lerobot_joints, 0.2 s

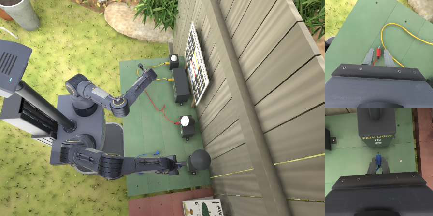R joints 8 46 -5 85 -22 17 0, 644 -300 52, 50 2 -86, 5 -100 0, 14. L joints -39 89 -91 94 47 65 77, 450 343 56, -24 44 -87, 87 49 0, 30. Torso joints 522. Base. Camera 471 -425 1315, 8 38 -92, 100 -9 5
{"right_j1.pos": 8.4, "right_j2.pos": 46.4, "right_j3.pos": -5.3, "right_j4.pos": 84.6, "right_j5.pos": -22.4, "right_j6.pos": 16.7, "right_j7.pos": 0.3, "right_grip.pos": 13, "left_j1.pos": -39.0, "left_j2.pos": 88.6, "left_j3.pos": -91.1, "left_j4.pos": 94.0, "left_j5.pos": 46.7, "left_j6.pos": 64.6, "left_j7.pos": 76.6, "left_grip.pos": 27, "t1.pos": 521.7, "forward.pos": 0.0, "left.pos": 0.0, "turn_left.pos": 0.0}

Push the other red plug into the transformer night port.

{"right_j1.pos": 8.4, "right_j2.pos": 46.4, "right_j3.pos": -5.3, "right_j4.pos": 84.6, "right_j5.pos": -22.4, "right_j6.pos": 16.7, "right_j7.pos": 0.3, "right_grip.pos": 0, "left_j1.pos": -38.0, "left_j2.pos": 90.0, "left_j3.pos": -89.3, "left_j4.pos": 93.4, "left_j5.pos": 47.9, "left_j6.pos": 63.1, "left_j7.pos": 77.4, "left_grip.pos": 24, "t1.pos": 521.8, "forward.pos": -0.2, "left.pos": -0.1, "turn_left.pos": 0.0}
